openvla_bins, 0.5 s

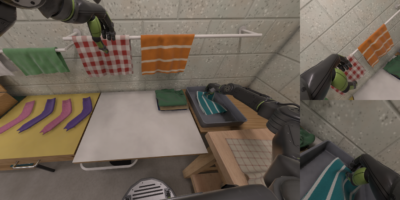R 450 -50 799, -2 51 86, -6 -86 50, 0, tips 19 44 122, 22 60 126, 4 58 125, -13 53 121, -27 55 109. L -142 -196 346, 7 36 93, -17 92 -35, 45, tips 15 -17 124, 21 -77 125, 4 -77 125, -12 -78 122, -28 -80 109. Base. Head -8 45. Camera 587, 0 -71 -71

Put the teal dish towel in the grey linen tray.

127 128 147 130 129 128 0 128 128 128 128 128 128 128 128 128 128 128 128 128 128 128 150 109 125 131 122 123 122 128 128 128 128 128 128 128 128 128 128 128 128 128 128 128 128 128 128 128 128
